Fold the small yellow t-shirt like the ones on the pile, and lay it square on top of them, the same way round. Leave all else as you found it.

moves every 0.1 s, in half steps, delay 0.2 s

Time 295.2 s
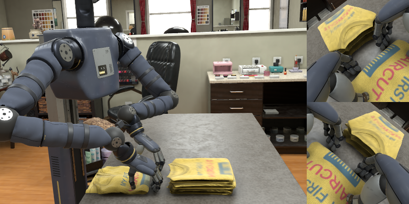C513 R486631504491598518598506519049t515514625i521578625m504578625r488579622l472580609e397559458 L489631533488598483407495535049t515486625i521422625m504422625r488421622l472421609e515584618

Ri500495500m500495500r500495500l500494500 Li500504500m500505500r500505500l500506500
Rt500505500i500496500m500495500r500495500l500494500 Lt500495500i500504500m500505500r500505500l500506500
Rt499505500i500495500m500495500r500495500l500495500 Lt500494500i500504500m500505500r500505500l500505500
Rt499506500i500496500m500495500r500495500l500495500 Lt500494500i500504500m500505500r500505500l500505500
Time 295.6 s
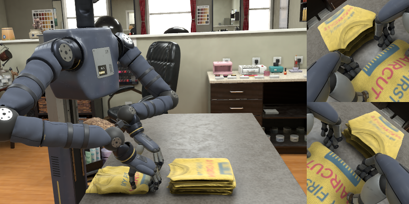C513 R486631504491598518598506519040t516516625i521571625m504571625r488572622l472572609e397559458 L488631533488598483407494535040t515484625i521428625m504429625r488428622l472429609e515584618

Rt499507500i500495500m500495500r500495500l500495500 Lt500493499i500504500m500505500r500505500l500505500
Rt500507499i500495500m500495500r500495500l500495500 Lt500493499i500504500m500505500r500505500l500505500
Rt500508499i500495500m500495500r500495500l500495500 Lt500493499i500505500m500505500r500505500l500505500
Rt500508499i500495500m500495500r500495500l501495500 Lt500494500i500505500m500505500r500505500l500505500
